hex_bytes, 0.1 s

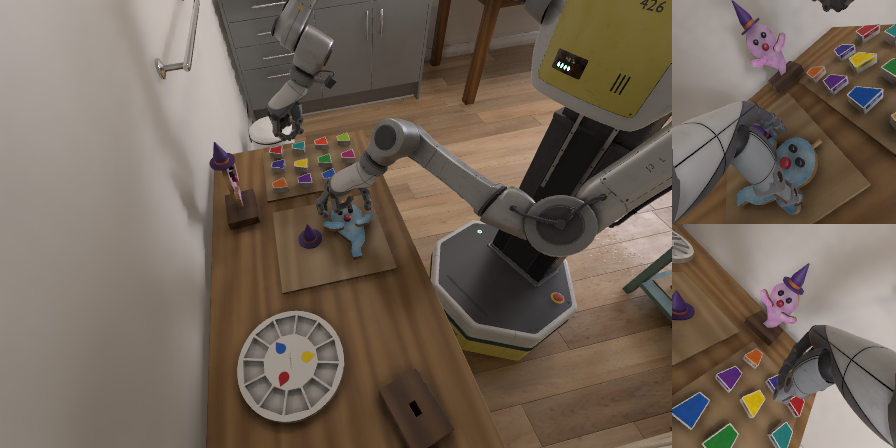R -162 562 775, 1 100 0, -89 0 -45, 0, tips 19 45 122, 20 56 124, 7 49 67, -12 47 60. L -16 640 580, 1 100 0, 99 -1 13, 91, tips 10 2 134, 26 -105 136, 6 -105 135, -11 -44 71. Camera 689, -5 77 63, 100 7 0

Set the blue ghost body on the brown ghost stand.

800800800800800800FFF8008008008008008008008008008008008008057FF81F80B8068001F6800800800800800800800800800800800800
